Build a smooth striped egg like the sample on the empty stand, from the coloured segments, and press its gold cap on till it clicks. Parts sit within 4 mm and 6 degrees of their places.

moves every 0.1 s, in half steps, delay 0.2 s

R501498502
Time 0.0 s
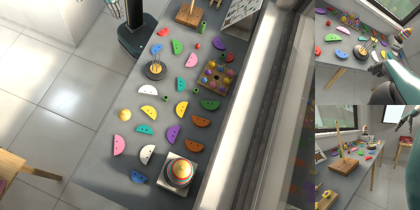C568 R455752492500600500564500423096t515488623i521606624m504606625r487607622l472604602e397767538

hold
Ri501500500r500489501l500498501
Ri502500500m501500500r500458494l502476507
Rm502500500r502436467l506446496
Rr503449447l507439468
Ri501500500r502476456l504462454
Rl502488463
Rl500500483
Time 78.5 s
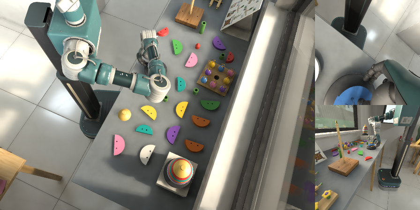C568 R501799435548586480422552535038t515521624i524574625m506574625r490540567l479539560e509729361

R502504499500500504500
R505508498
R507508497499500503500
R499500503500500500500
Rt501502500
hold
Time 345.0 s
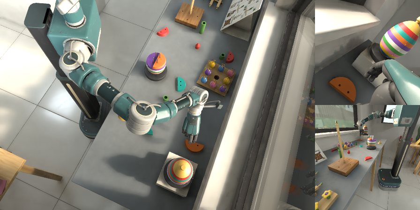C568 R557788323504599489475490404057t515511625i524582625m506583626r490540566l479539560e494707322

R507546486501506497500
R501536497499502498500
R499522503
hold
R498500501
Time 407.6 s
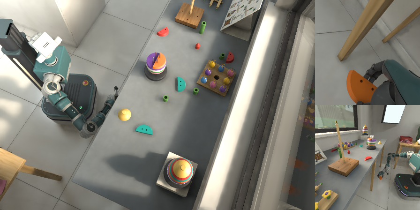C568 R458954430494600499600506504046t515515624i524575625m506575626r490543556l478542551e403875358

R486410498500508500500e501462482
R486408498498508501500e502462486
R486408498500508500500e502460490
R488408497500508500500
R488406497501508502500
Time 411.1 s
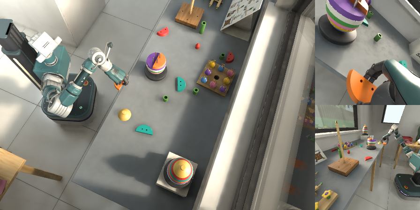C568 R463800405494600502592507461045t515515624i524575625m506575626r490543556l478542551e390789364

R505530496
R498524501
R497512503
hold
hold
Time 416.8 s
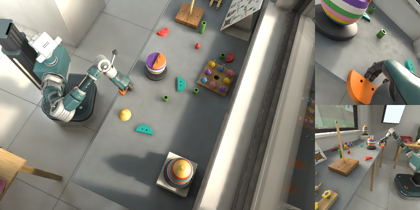C568 R465810404494600502592506460059t515510624i523584625m506583625r490541565l478539559e390793360

R499466503m500499500
R490462507m500499499e495482513
R476464511e487480510
R462474517
R454488523
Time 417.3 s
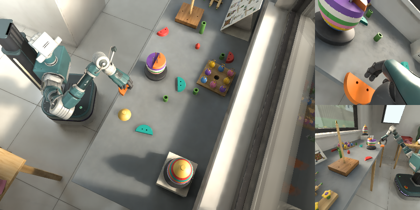C568 R464802404494600502592506461059t515510624i523584625m506584625r490540566l478539559e390790362

R448498526
R445500525
R449502523
R456502520
R465500516
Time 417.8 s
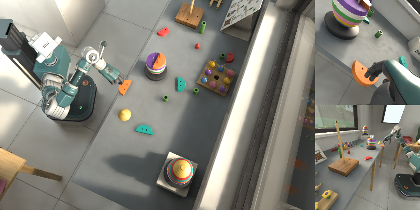C568 R450800411495600502592506460059t515510624i523583625m506584625r490540566l478539559e384788361

R475498513e488494499
R484500509
hold
hold
hold
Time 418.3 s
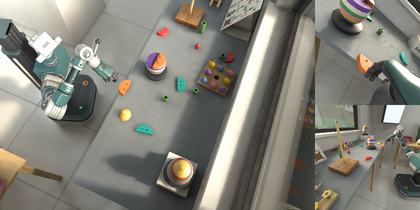C568 R444801413495600502592506460059t515510624i523583625m506584625r490540566l478539559e382787360

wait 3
Re500496496
hold
Re501492493
Re500490491
Re500488491
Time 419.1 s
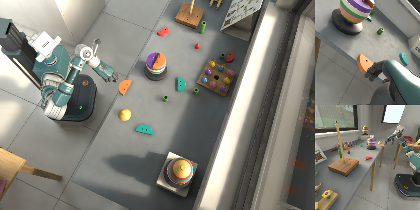C568 R444801413494600502592506461059t515510624i523583625m506584625r490540566l478539559e382786360

Re500490491
Re500490491
R499502503e500488491
Re502486490
Re501484488
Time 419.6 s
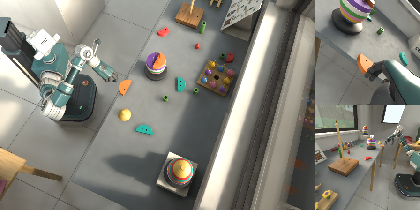C568 R444801413494600502592506461059t515510624i523583625m506584625r490540566l478539559e382783358

Re501482488
Re501482488
Re501482488
Re501480488
Re501478488
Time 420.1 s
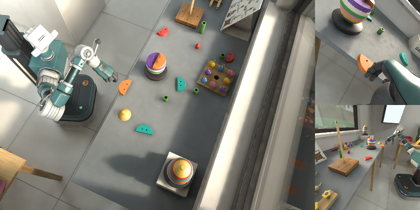C568 R444801413494600502592506460059t515510624i523583625m506584625r490540566l478539559e382778355

Re501478488
Re501478488
Re501476488
Re501476488
Re504476489
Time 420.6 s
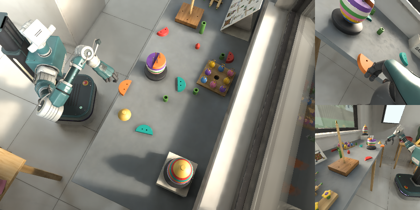C568 R444801414494600502592506461059t515510624i523583625m506584625r490540566l478539559e383770352

Re504476489
Re502476490
Re502476490
Re505476491
Re505476491
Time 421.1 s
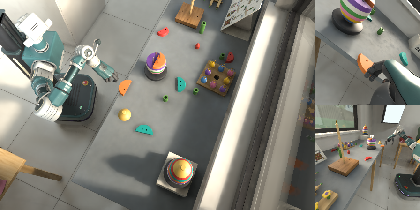C568 R444801414494600502592506461059t515510624i523583625m506584625r490540566l478539559e384764350

Re503476492
Re503476492
Re504476494
Re504476494
Re506478493
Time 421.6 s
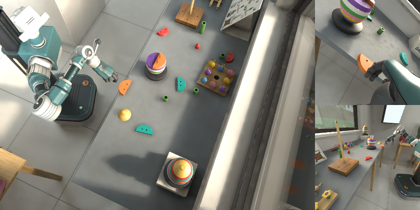C568 R444801414494600502592506460059t515510624i523583625m506584625r490540566l478539559e385755348

Re506476493
Re506474493
Re506474495
Re506474495
Re506474495
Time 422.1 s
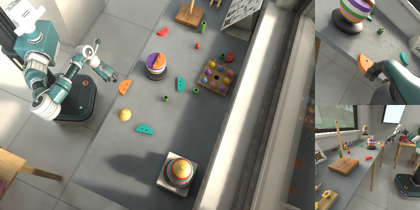C568 R444801413494600502592506460059t515510624i523583625m506584625r490540566l478539559e387750347

Re507474497
Re507476497
Re507478497
Re507478497
Re507476497
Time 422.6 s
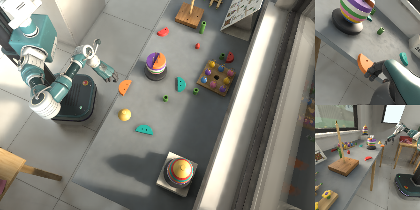C568 R444801414494600502592506461059t515510624i523583625m506584625r490540566l478539559e389742347

Re508476498
Re508478498
Re508480498
Re508480498
Re508478498
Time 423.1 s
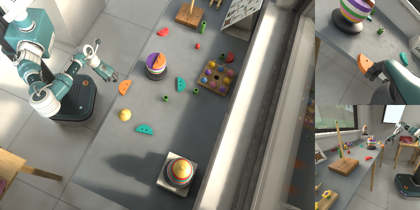C568 R444801413494600502592506460059t515510624i523583625m506584625r490540566l478539559e392735347

Re508478498
R498496501e508478498
Re506482499
Re506486499
Re504490500
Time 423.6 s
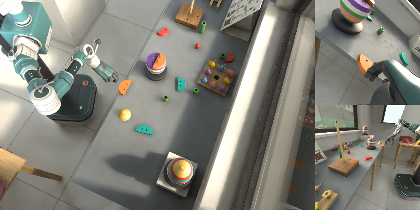C568 R444801413494600502592506461059t515510624i523583625m506584625r490540566l478539559e395729347

Re504490500
hold
Re502492499
Re502492499
hold
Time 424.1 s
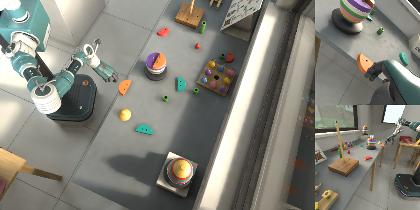C568 R444801413494600502592506461059t515510624i523583625m506584625r490540566l478539559e397726348

Re502496499
hold
hold
hold
hold
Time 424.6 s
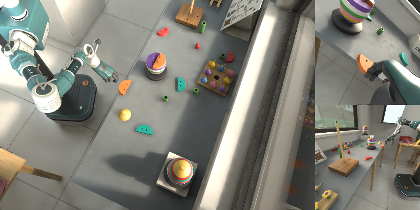C568 R444801413494600502592506460059t515510624i523583625m506584625r490540566l478539559e398724348

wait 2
Re500496500
hold
R497500503e503494501
Re504494500
Re504492500
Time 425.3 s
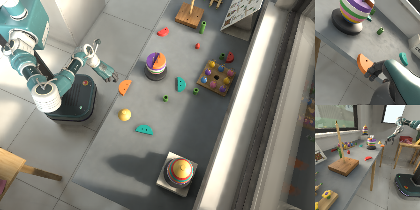C568 R444801413494600502592506460059t515510624i523583625m506584625r490540566l478539559e398723348

Re504492500
Re504490500
R498500501e507488501
Re507486501
Re508486503
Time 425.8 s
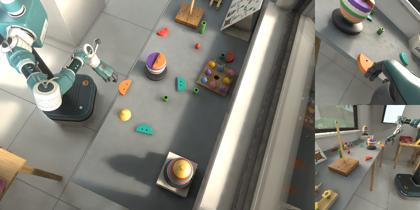C568 R444801413494600502592506461059t515510624i523583625m506584625r490540566l478539559e401720349

Re508486503
Re508484503
Re509484505
Re509484505
R499500503e509482505
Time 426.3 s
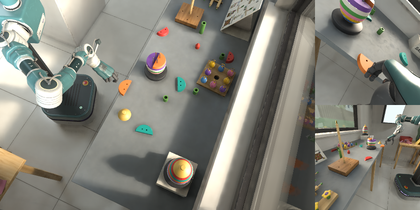C568 R444801413494600502592506460059t515510624i523583625m506584625r490540566l478539559e403716350

Re508486503
Re508484503
Re510482507
Re510482507
Re510480507
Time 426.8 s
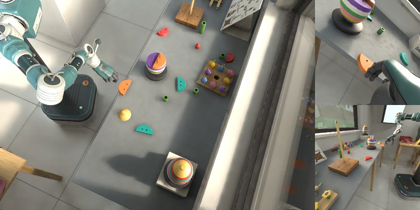C568 R444801413494600502592506461059t515510624i523583625m506584625r490540566l478539559e406712352

Re510480507
Re507484506
Re503490503
hold
hold
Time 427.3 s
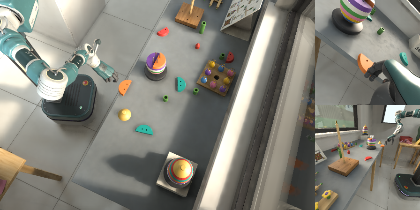C568 R444801413494600502592506460059t515510624i523583625m506584625r490540566l478539559e409707354

Re499498498
hold
hold
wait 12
R496498502496496502500t500504500i500495500m500496500
R495498502493492503500t500510500i500489500m500490500e499506498
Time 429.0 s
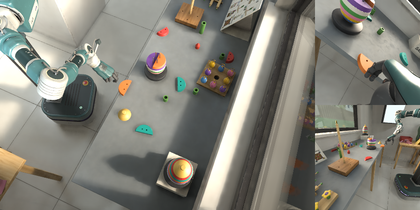C568 R444801413494600502592506461059t515510624i523583625m506584625r490540566l478539559e409706355

R495500504489488505500t500512500i500488500m500488500e497516497
R497502503485484507500t500501500i500500501m500499500e500518500
R500502504481480506500t501505499i500498500m500498500r500500499e505518506
R501504506479476507500t500502500i500497500m500497500r500500501e509516509
R501504506478474510500t500504500m500495500e509514511
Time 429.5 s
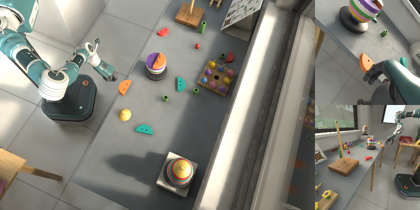C568 R444801413490599492595507470042t515518625i524575626m506575625r490540566l478539559e409708355

R498504505476474511500t500500501i500499500m500499500r500500501e515508518
R498504505477474508500t500507499i500497499m500498499r500500499e520498524
R498506505477474508500t500502500i500499500m500499500r500500499
R499504507478474510500t500504499i500498500m500498500e516504521
R499506507478474510500t500498501i500501501m500500501e512514517
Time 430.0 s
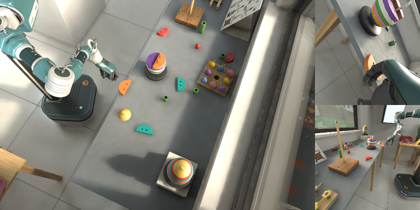C568 R444802413487594468599511492031t515524624i523570625m506571625r490540566l478539559e413711360

R498506505478474510500t500498500e514510520
R498504505477474508500t500498500e518500525
R498504505476474509500e514506522
R496506506476474511500e509516516
R495506504478474510500
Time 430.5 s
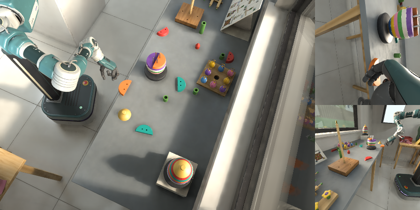C568 R444804414489584446597521513032t515523624i524570626m506571625r490540566l478539559e418712366

R497506503477474508500
R500504504477474508500e512508521
R498506505478474510500e506518513
R495506504478474510500e507514516
R495506504477474508500e511506524
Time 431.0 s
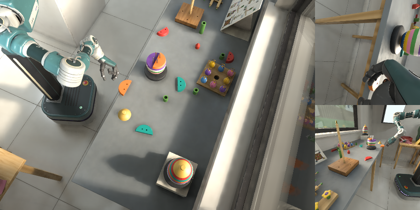C568 R444805414498569428589535530033t515523624i524570626m506571625r490540566l478539559e422715372

R495506504478474510500e507510521
R497506503478474510500e504516514
R496506502477474508500e504516514
R496506502476474509500e504518514
R496506502476474511500e501520511
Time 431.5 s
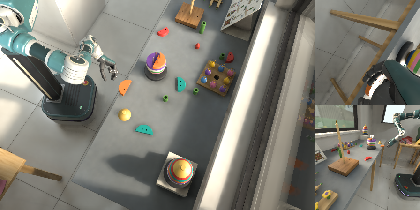C568 R444806414512553416576550542033t515523624i524570626m506571626r490540566l478539559e424718377

R496506502478476510500e502514510
R496506502478474510500e501514511
R498506501478474510500e498518505
R498506501477474508500e502512508
R497506499477474508500e500514509
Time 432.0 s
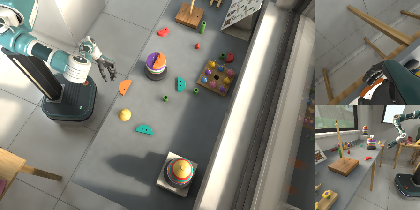C568 R444807414531534411557568546033t515523624i524570626m506571626r490540566l478539559e424724381

R498506501478474510500e496516502
R498506501478474510500e494520496
R497506499478474510500e491520495
R497506499478474510500e490518493
R499506498477474508500e490518493
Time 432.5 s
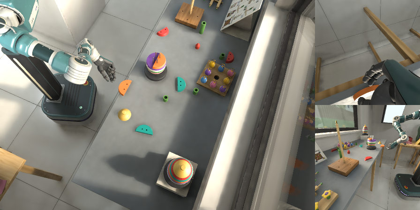C568 R445809413548521415541581543033t515523624i524570626m506571626r490540566l478539559e424727382

R499506498477474508500e492518493
R501504497478474510500e491516489
R500504496476474511500e490514487
R500504496476474509500e491512489
R501504497477474508500e488512488
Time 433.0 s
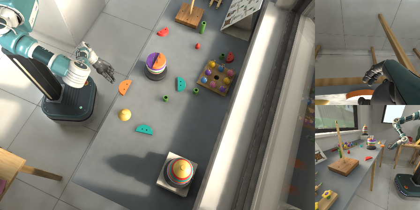C568 R446810413568508427522593531033t515523624i524570626m506571626r490540566l478539559e421733379

R503504497478474510500e488510483
R502504495478474510500e488508483
R502506495478474510500e488508483
R505504496478474510500e487506482
R505504496479478507500e485508481
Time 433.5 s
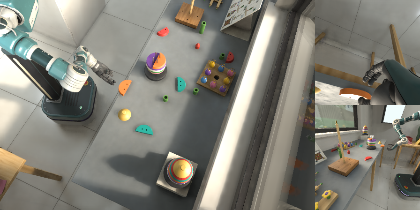C568 R447811412582502444509598516033t515523624i524570626m506571626r490540566l478539559e418735376

R503502497483482506500e485508481
R501500497489486505500e487506482
R501500497493490503500e489504485
hold
hold
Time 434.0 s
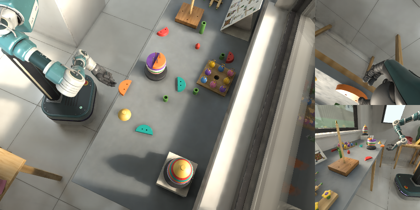C568 R449812411591500459501600501033t515523624i524570626m506571626r490540566l478539559e415737371

hold
hold
hold
R503498501499500503500e495502494
R506498499e490504487
R508500498502500504500e489504485
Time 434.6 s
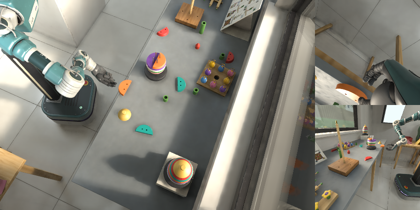C568 R449812411592500460500600500033t515523624i524570626m506571626r490540566l478539559e414738371

R508500498e490502487
R508500498502500504500
R508498498
R508498498
R508498498
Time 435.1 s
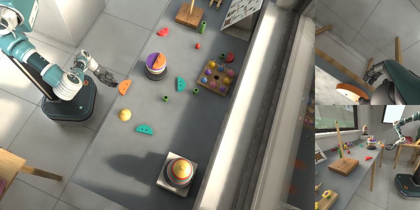C568 R452812410592504460497600501033t515523624i524570626m506571625r490540566l478539559e412738368

R508498498
R509500496
R509500496
R508498498
R508498498
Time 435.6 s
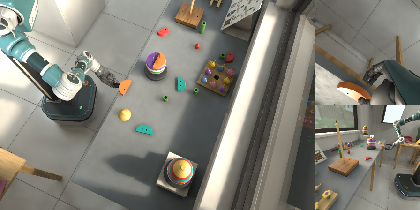C568 R455812409592504460497600501033t515523624i524570626m506571626r490540566l478539559e412737367

R507498497
R509498496
R509500496
R508500498
R506498499
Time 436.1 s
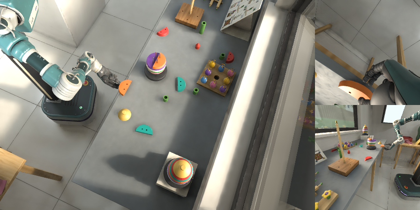C568 R458812407592504460497600501033t515523624i524570626m506571625r490540566l478539559e412736367

R504498500
R502498499
R502498499
hold
R500500500
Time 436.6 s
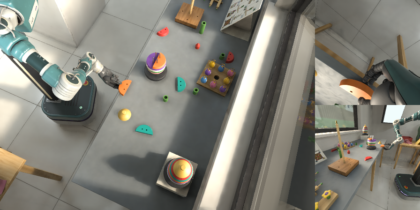C568 R459812407592504460497600501033t515523624i524570626m506571626r490540566l478539559e412736366

hold
R499500503
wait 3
Rt500505500i500494500m500495500
hold
Ri500494500m500494500
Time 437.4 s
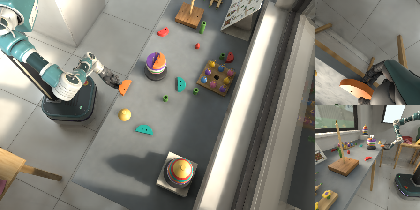C568 R460812407592504460497600501033t515523624i524570626m506571625r490540566l478539559e412736366

Rt500504501i500494500m500494500
Rt500503501i500494500m500494500
Rt500504500i500494500m500494500
Rt500506500i500494500m500494500
Rt500507500i500493500m500494500
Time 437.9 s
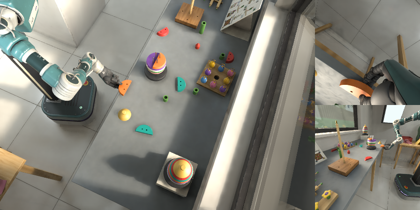C568 R460812407592504460497600501017t515529625i524561626m506562626r490540566l478539559e412736366

Rt500502499i500497499m500499499
Rt501510496i499495497m500496497
Rt502518493i498492496m499493495r500500497l501501498
Rt502523491i497489495m499490495
Rt502522492r500500497l501501497
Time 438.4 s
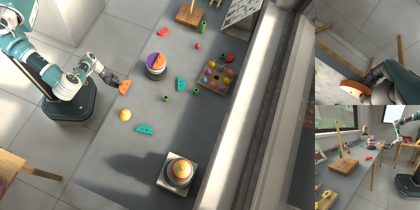C568 R460812407592504460497600501011t515531625i524557626m506557625r490540566l478539559e412736366

Rr500500497
Rl500500498
Rr500500497l500500498
hold
Rr500501497l500501498
hold
Rr500501498l500501498
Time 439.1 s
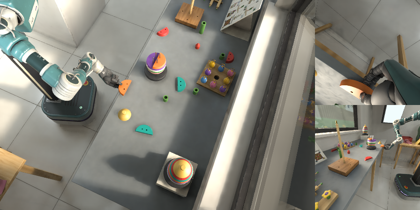C568 R460812407592504460497600501009t515533624i523557625m506557625r490541559l479540553e412736366

hold
Rr500501498l500501498
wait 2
R498486501r499501499
R499470503
R500454504
R503442507
